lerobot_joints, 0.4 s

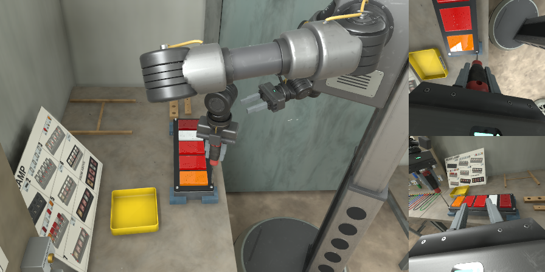R joints 29 29 -120 114 65 -17 18, 334 -15 200, 69 69 -21, 71 -71 0, 41. L joints 84 39 -121 131 -65 -26 98, 340 264 202, 0 0 -100, -98 -18 0, 32. Torso joints 945. Base. Camera 94 1015 967, 27 -70 -66, -91 -40 6
{"right_j1.pos": 28.6, "right_j2.pos": 29.3, "right_j3.pos": -119.6, "right_j4.pos": 114.5, "right_j5.pos": 65.0, "right_j6.pos": -17.5, "right_j7.pos": 18.2, "right_grip.pos": 37, "left_j1.pos": 84.1, "left_j2.pos": 38.6, "left_j3.pos": -121.2, "left_j4.pos": 130.8, "left_j5.pos": -65.2, "left_j6.pos": -25.8, "left_j7.pos": 98.0, "left_grip.pos": 29, "t1.pos": 944.8, "forward.pos": 0.0, "left.pos": 0.0, "turn_left.pos": 0.0}

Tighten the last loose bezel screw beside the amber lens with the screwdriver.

{"right_j1.pos": 28.6, "right_j2.pos": 29.3, "right_j3.pos": -119.6, "right_j4.pos": 114.5, "right_j5.pos": 65.0, "right_j6.pos": -17.5, "right_j7.pos": 18.2, "right_grip.pos": 37, "left_j1.pos": 82.8, "left_j2.pos": 38.8, "left_j3.pos": -120.9, "left_j4.pos": 130.0, "left_j5.pos": -65.1, "left_j6.pos": -26.6, "left_j7.pos": 107.9, "left_grip.pos": 0, "t1.pos": 944.7, "forward.pos": 0.0, "left.pos": 0.0, "turn_left.pos": 0.0}
